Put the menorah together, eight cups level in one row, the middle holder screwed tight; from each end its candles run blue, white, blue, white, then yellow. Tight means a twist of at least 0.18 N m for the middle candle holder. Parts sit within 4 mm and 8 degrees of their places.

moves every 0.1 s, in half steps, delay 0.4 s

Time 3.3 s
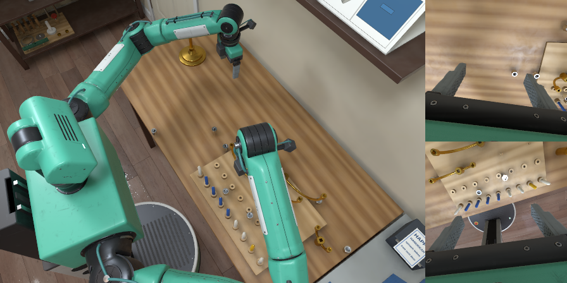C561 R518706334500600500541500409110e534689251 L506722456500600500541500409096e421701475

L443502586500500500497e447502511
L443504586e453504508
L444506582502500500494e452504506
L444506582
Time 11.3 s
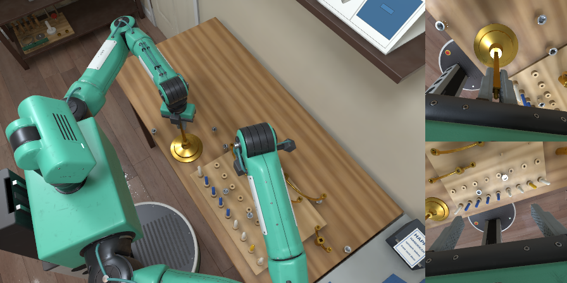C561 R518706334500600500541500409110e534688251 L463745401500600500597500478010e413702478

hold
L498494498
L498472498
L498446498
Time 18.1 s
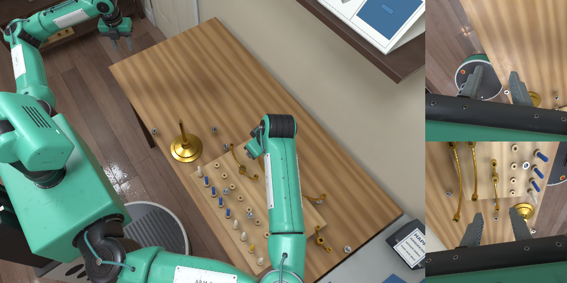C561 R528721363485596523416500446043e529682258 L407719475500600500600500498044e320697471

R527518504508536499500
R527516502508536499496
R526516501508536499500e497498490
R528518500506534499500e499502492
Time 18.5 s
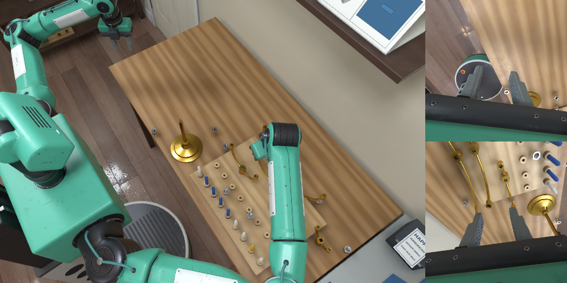C561 R533725363492595530406502467046e529684255 L407719475500600500600500498044e320697471

R528518500506534497500e499504494
R528520498508536497500
R530518498508536499500
R530516500508536499500
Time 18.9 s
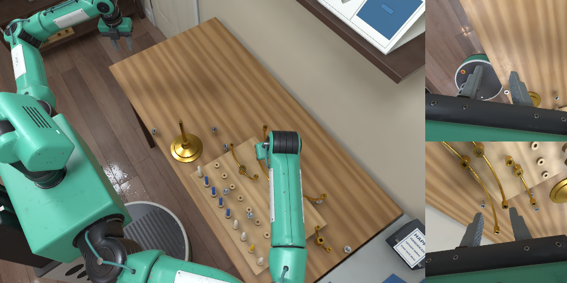C561 R540729364501593536400504494042e528685252 L407719475500600500600500498044e320697471

R530518500506536499500
R528518500506534499500
R526518499508534497500 L498498498
R524518499508536497500
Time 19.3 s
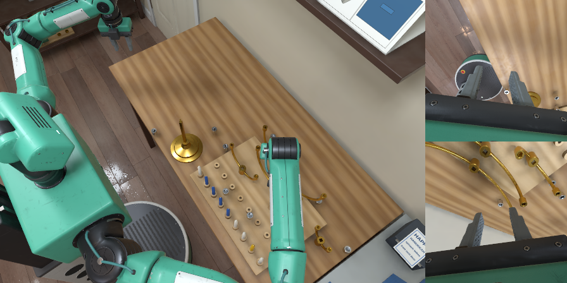C561 R547733365513591539402504522042e528687250 L407719475500600500600500498044e320697471

R524518497506536497500
R524520499506536499500
R522520497506536499500
R522520497506536497500e504500514
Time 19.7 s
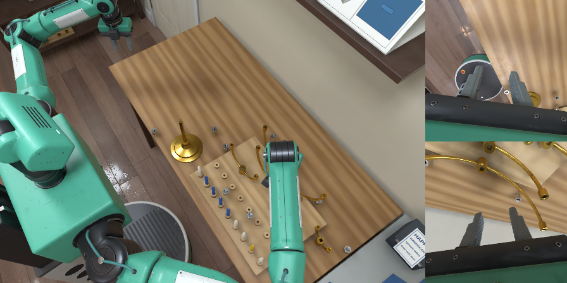C561 R553737365524589539412503547042e528688251 L407719475500600500600500498044e320697471

R520520495505536495500
R518520496505534495500
R512518496506528497500
R505514495504520497500
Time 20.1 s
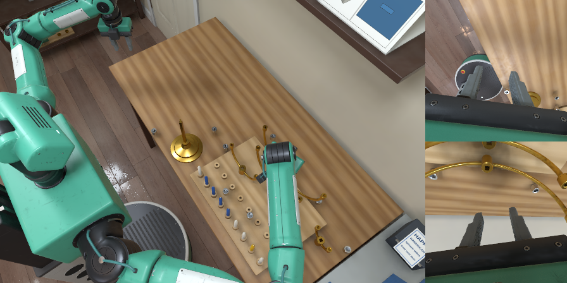C561 R558742365535587534428501570042e529689253 L407719475500600500600500498044e320698471

R501506496502510498500
R499500496500504500500
hold
R500498498
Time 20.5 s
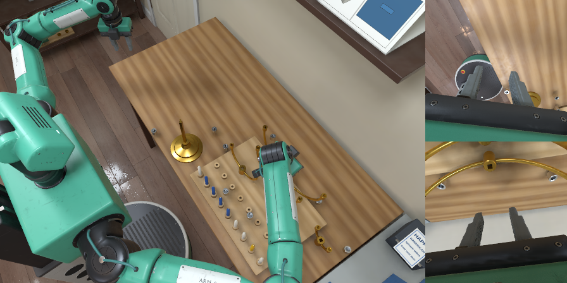C561 R561747364544585529445500584042e530691256 L407719475500600500600500498044e320698471

hold
hold
hold
R497496496
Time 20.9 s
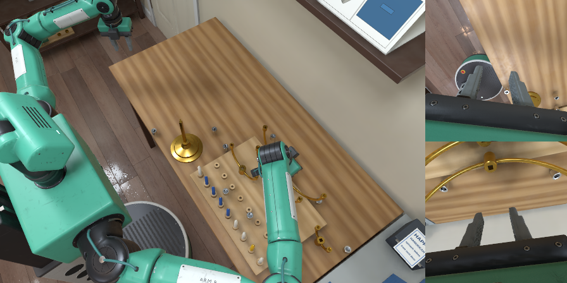C561 R561747364545585528446500584042e530691256 L407719475500600500600500498044e320698471

hold
R498498498
hold
hold
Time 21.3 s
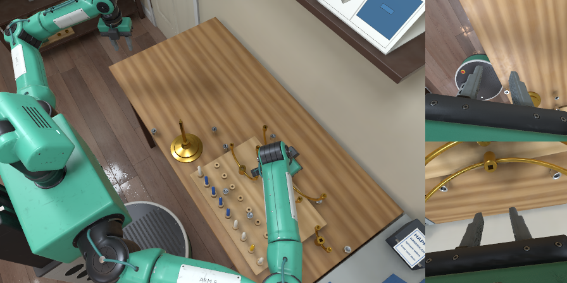C561 R561747364545585528446500584042e530691256 L407719475500600500600500498044e320698471

R498530498
R498562498
R498580498e504528512
R498580498 Le502498502
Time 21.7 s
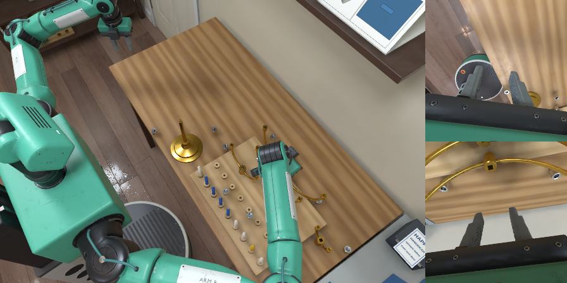C561 R561747364545585528446500584042e530691256 L407719475500600500600500498044e320698471

R498578498502500498500
R498570498
R499556496
R501534496
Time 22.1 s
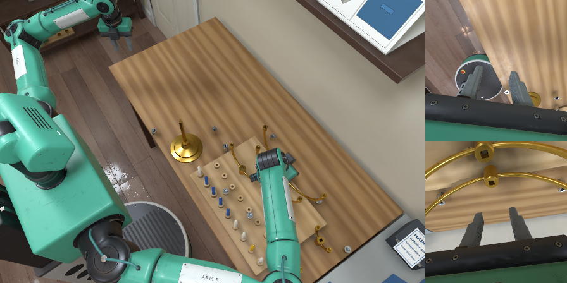C561 R561763364544585528446500584042e531696258 L407719475500600500600500498044e320698471

R499516496
R498502498
hold
R498498498500500500476
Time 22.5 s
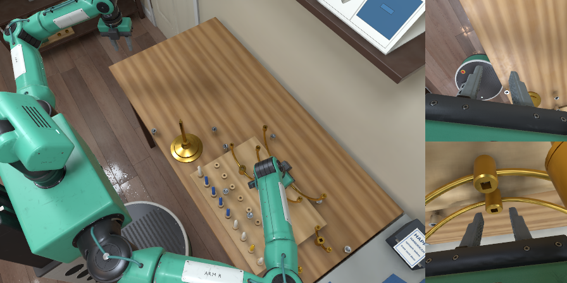C561 R561775364545585528446500584042e531702259 L407719475500600500600500498044e320697471

hold
hold
hold
hold
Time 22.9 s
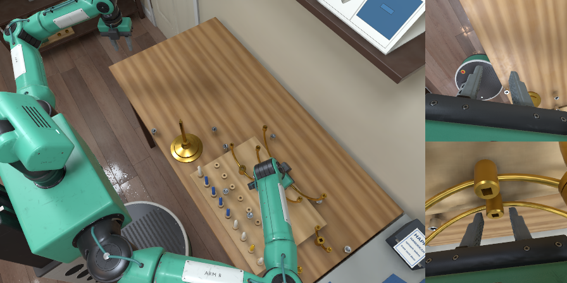C561 R561776364545584529446500584042e531702259 L407719475500600500600500498044e320697471

hold
R498476498
R497454496
R497440496500496500500
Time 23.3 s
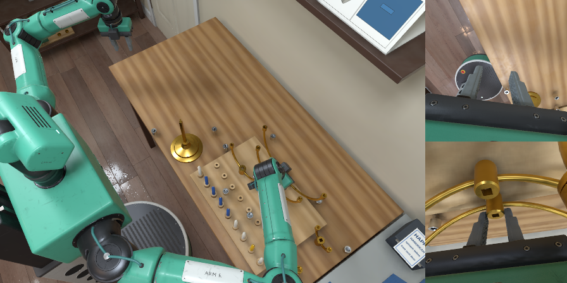C561 R561776364545584528446500584027e531702259 L407719475500600500600500498044e320697471

R498442498500492500500
R494440501500482500500
R493436505502472500500
R487434508502466500500
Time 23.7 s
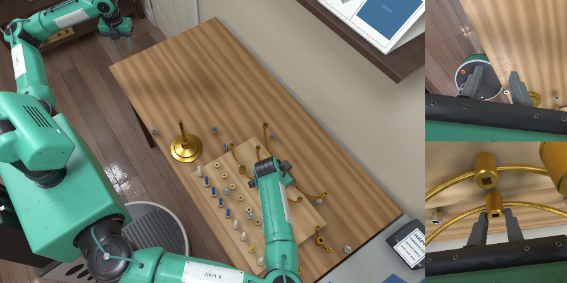C561 R561768364545585529445500584027e531700257 L407719475500600500600500498044e320697471

R479436509500466500500
R473438510500464500500e494472489
R469444510500464500500
R465448513502464500500
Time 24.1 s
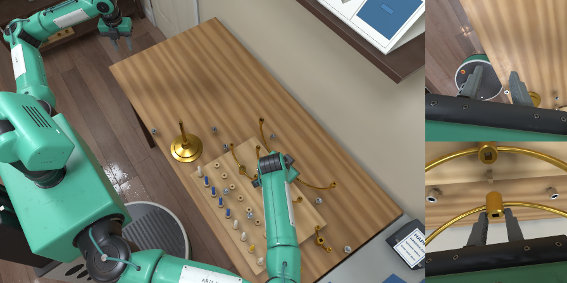C561 R559756365538585537430500571027e529695253 L407719475500600500600500498044e320697471

R462452515502464500500
R458458516500464500500
R452460517500464500500
R448464517500464500500
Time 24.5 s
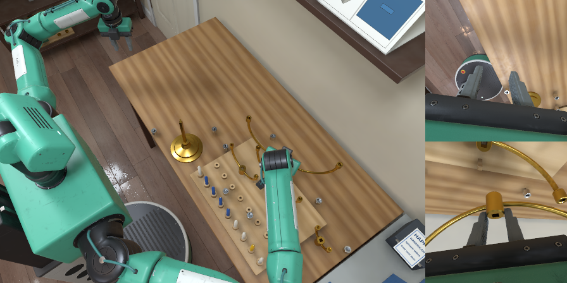C561 R553744368526585546413500549027e528690250 L407719475500600500600500498044e320698471

R444464520500466500500
R438468522500464500500
R436470523502464500500e505490522
R434474523502464502500e505490526
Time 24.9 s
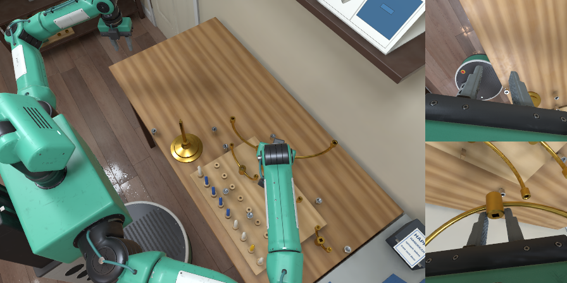C561 R543736372513585552403501523027e528689251 L407719475500600500600500498044e320698471

R432474523500464502500
R430478523500464500500
R429480526502464500500
R427482526500464500500
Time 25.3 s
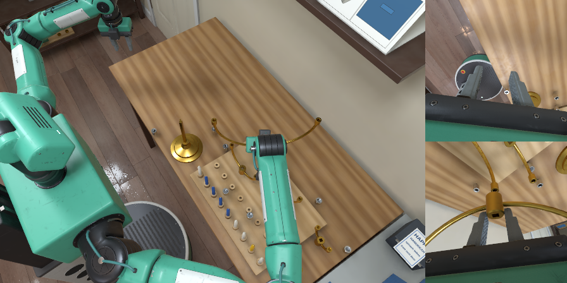C561 R529730378498584554400500495027e529687255 L407719475500600500600500498044e320697471

R425482524500464500500
R427480524502464502500
R428482522500464502500e505498550
R430482521500466500500e503494552
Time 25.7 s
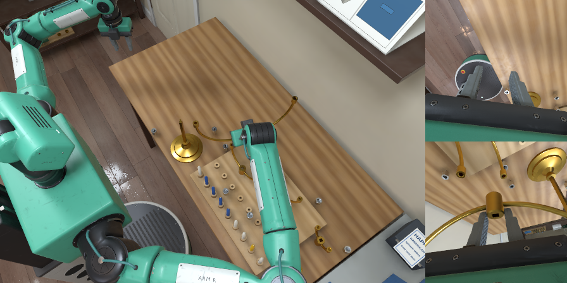C561 R513726384483585550405500467027e531686263 L407719475500600500600500498044e320697471

R430482519500464500500e501496556
R430482521500464500500e500500561
R430482523502464500500e498502563
R432486521502464502500e496502561
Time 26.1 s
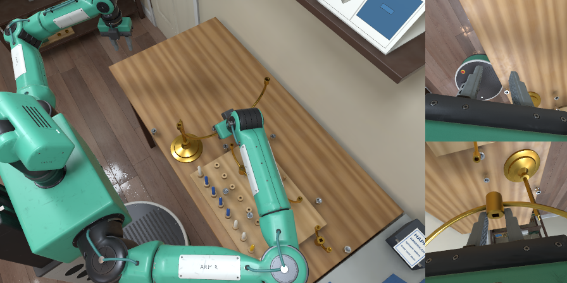C561 R497723390469584544418500443027e532685274 L407719475500600500600500498044e320697471

R434486519500464502500
R434488519500464500500
R436490519502464500500
R440492516502466500500
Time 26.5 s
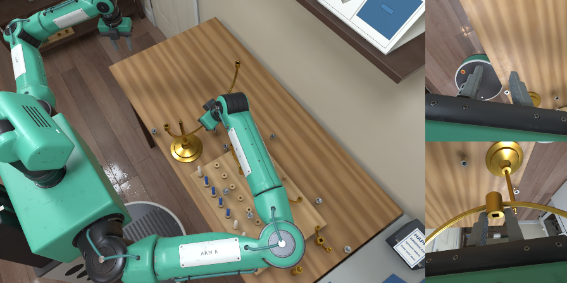C561 R480720396457584532440500420027e531685288 L407719475500600500600500498044e320697471

R447496513500466500500
R463502507500472500500
R476506501500480502500
R488504498500488502500
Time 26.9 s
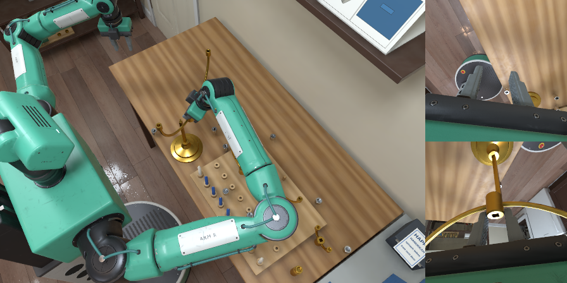C561 R467718400450584519465500406027e529686302 L407719475500600500600500498044e320697471

hold
hold
hold
hold
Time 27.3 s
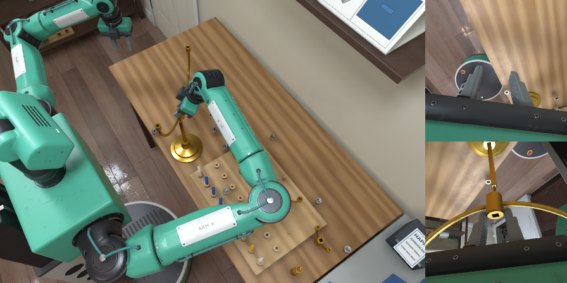C561 R462720401447584512478500403027e527688310 L407719475500600500600500498044e320697471

hold
R499496496
hold
hold
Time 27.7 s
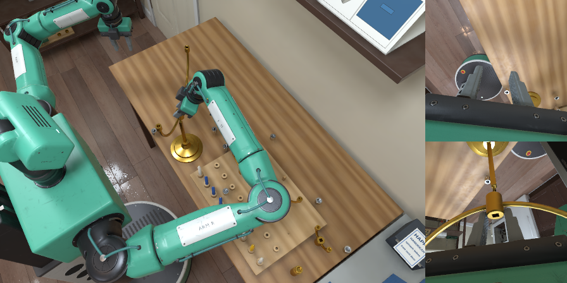C561 R462720401447584512478500403027e527688310 L407719475500600500600500498044e320697471

R497506494
R493518493502500498500
R493522493
R497520494
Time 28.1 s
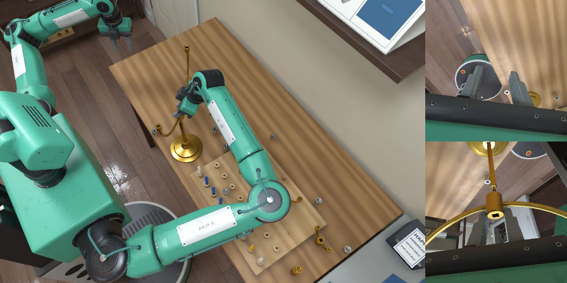C561 R462720401447584512477500403027e527688310 L407719475500600500600500498044e320697471

R499518494
R499516496
R499510496e500500500
hold
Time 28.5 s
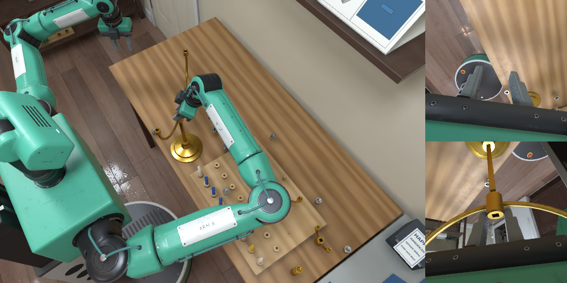C561 R461726401448585513477501403027e527690309 L407719475500600500600500498044e320697471

hold
hold
R499522494
R499552494
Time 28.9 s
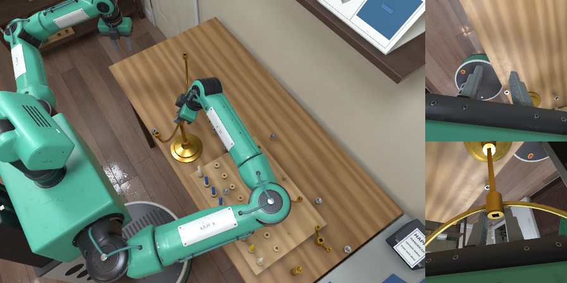C561 R461728401448585513477501403027e528691309 L407719475500600500600500498044e320697471

R499572494
R499578494
R497582494
R497582492
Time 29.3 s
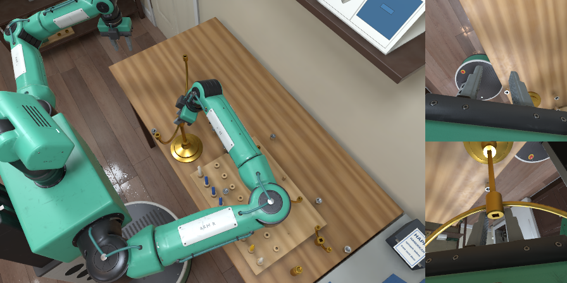C561 R461734401448585513477502403027e528694309 L407719475500600500600500498044e320697471

R497576494e497538504
R497568494e497530504
R497546494e497524504
R497526494
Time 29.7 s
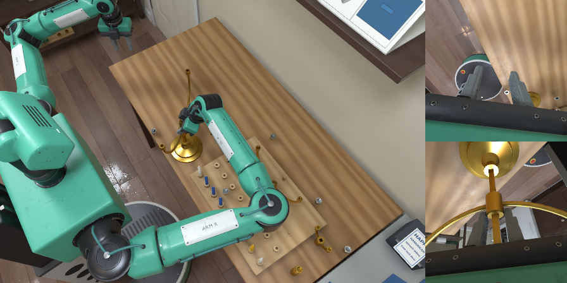C561 R461752401448585513477501403027e528704308 L407719475500600500600500498044e320697471

R497510494
hold
hold
R495500495498500500515
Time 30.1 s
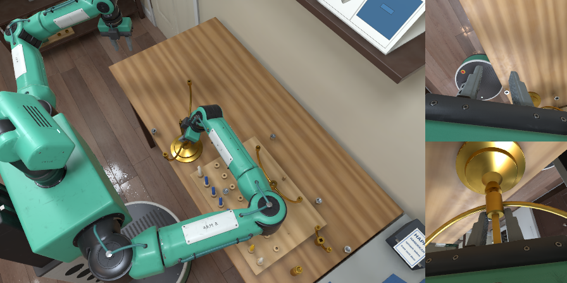C561 R461763401448585513477501403027e528709309 L407719475500600500600500498044e320697471

hold
R499498496500500500500
hold
R500494498
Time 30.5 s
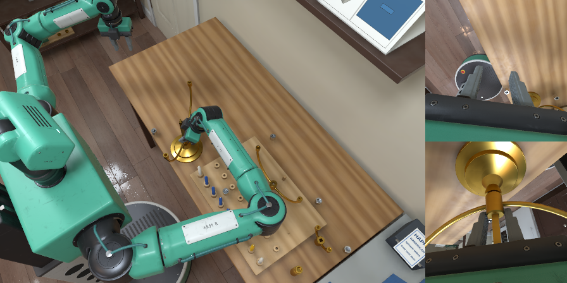C561 R461764401448585513477501403041e527710309 L407719475500600500600500498044e320697471

R500476498
R504458497
R521456493500496500500
R543462488500490500500
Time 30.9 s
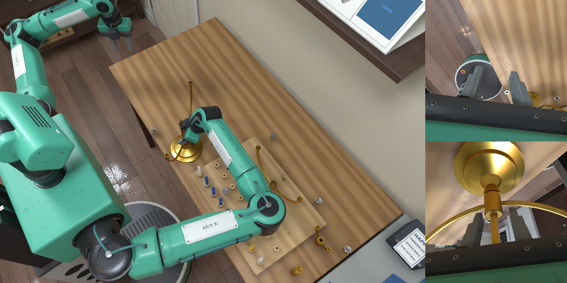C561 R461763400448585513477501403042e527709309 L407719475500600500600500498044e320697471

R569460485500484500500
R588456482500480500500
R596456477500478500500
R597458473500478500500
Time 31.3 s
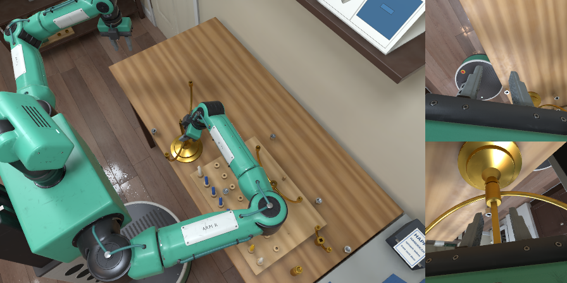C561 R466755400448585511481501402042e528706307 L407719475500600500600500498044e320697471

R597460471500478500500
R599462469500476500500e503476492
R598466463500476498500
R595472457500478498500
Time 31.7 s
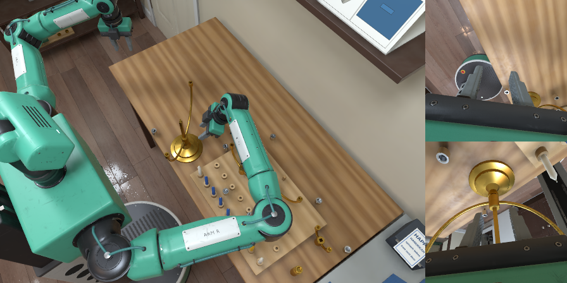C561 R486746395447584503496501400042e530703302 L407719475500600500600500498044e320697471

R594480451500476498500
R593488443500476498500
R588498436498476498500e502480484
R581506427498478498500e502468473 Le504500503
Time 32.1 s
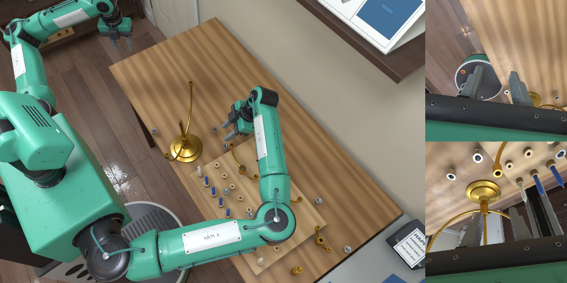C561 R508738388447585494514501401042e531698298 L407719475500600500600500498044e320697471

R576512421500478498500e504468469
R574520417500476500500e502470469
R568538422500476500500e501482476
R563550431500476498500e502502484
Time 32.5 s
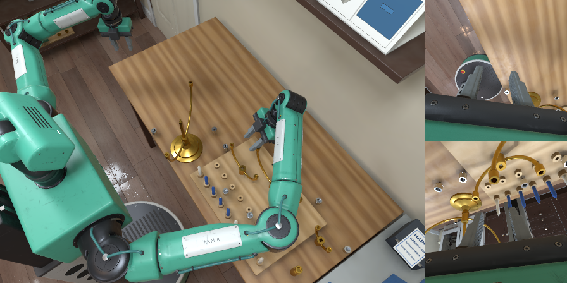C561 R530738372450585483533501406042e532694293 L407719475500600500600500498044e320698471

R544556452500480498500
R525552472500484498500
R508530487
hold
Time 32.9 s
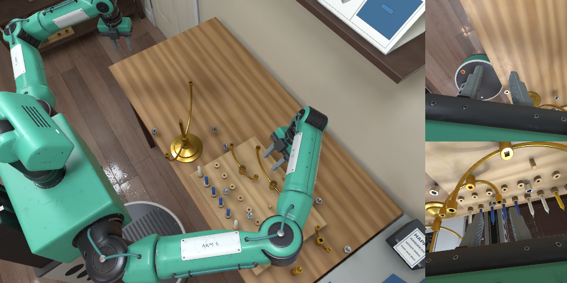C561 R543745358453585475548501412042e532691286 L407719475500600500600500498044e320697471

R498498498
hold
hold
hold
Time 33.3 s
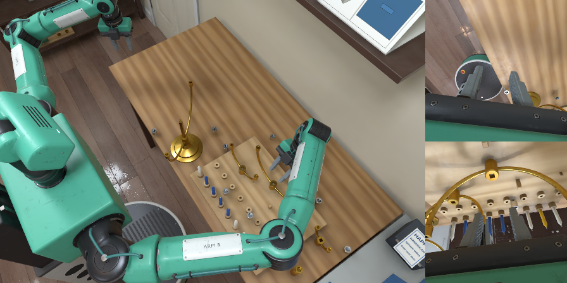C561 R546753355455585472554501416042e532694285 L407719475500600500600500498044e320697471

hold
R500500498
hold
hold
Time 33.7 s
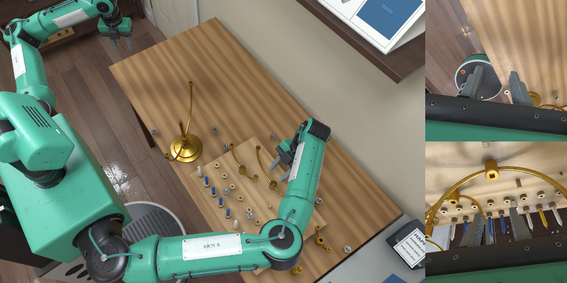C561 R546753355456585472554500416042e532694285 L407719475500600500600500498044e320697471

R498498498
hold
R498512498
R497534496
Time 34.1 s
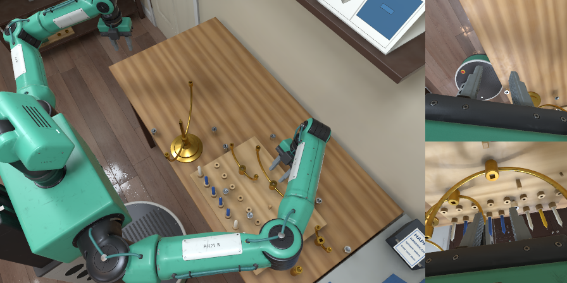C561 R546753355456585472554500416042e532694286 L407719475500600500600500498044e320697471

R497554494
R499566492498500502500
R497566494
R497560496
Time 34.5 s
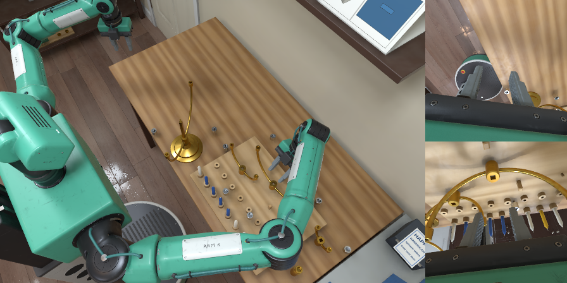C561 R546758355456585472554500416042e532696286 L407719475500600500600500498044e320697471

R497546496e497518508
R497532496
R499518496
R500508498
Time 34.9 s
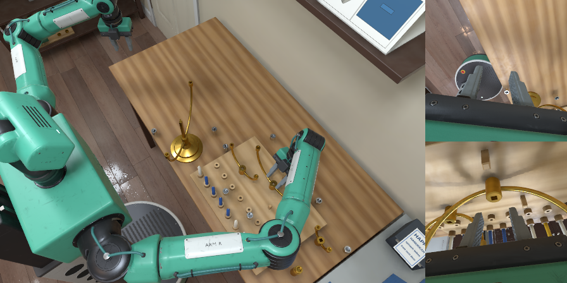C561 R546771354455584471554500416042e532703287 L407719475500600500600500498044e320697471

hold
hold
R500498498502500498476
hold
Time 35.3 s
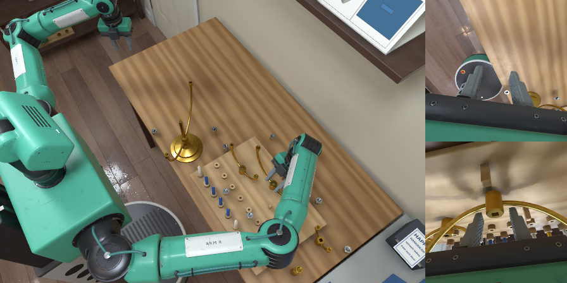C561 R545776354455584471554500416042e532705288 L407719475500600500600500498044e320697471

R500498498500500500500
hold
hold
hold
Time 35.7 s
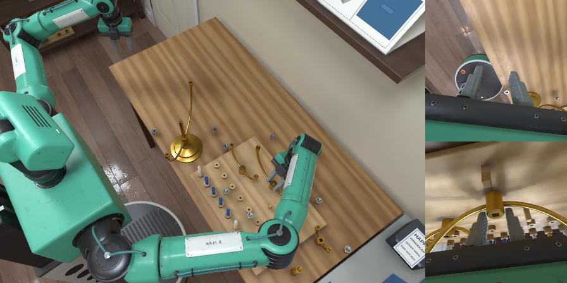C561 R545776354455585472554500416027e532705288 L407719475500600500600500498044e320697471

R499474496
R499452496
R498440498500502500500
R494438503500504500500
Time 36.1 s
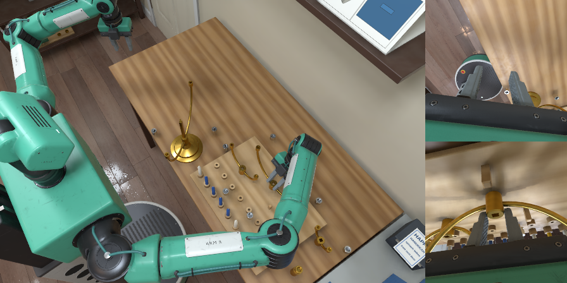C561 R546776354455585471554500416027e532705288 L407719475500600500600500498044e320697471

R479436525500510500500
R462438545500516500500
R446438562500520502500e496476533
R435442569500520502500e495476537
